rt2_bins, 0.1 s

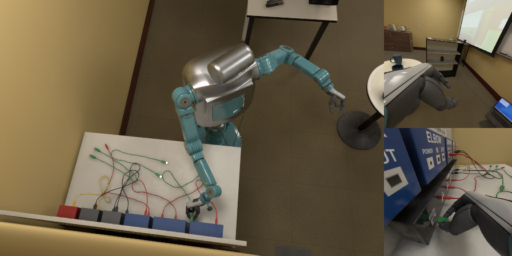R 577 -433 42, 59 -36 -72, -59 -80 -8, 3, tips 17 34 124, 17 59 125, 7 45 62. L 391 559 232, 69 -32 -64, -42 -91 0, 17, tips 15 -25 124, 15 -69 125, 6 -43 74. Base. Camera 755 -426 1781, -36 11 -92, 39 92 -4

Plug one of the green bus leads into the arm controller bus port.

0 128 128 128 128 128 128 255 128 128 128 128 128 128 128 128 128 128 128 128 128 128 128 210 128 128 128 128 128 128 128 128 128 128 128 128
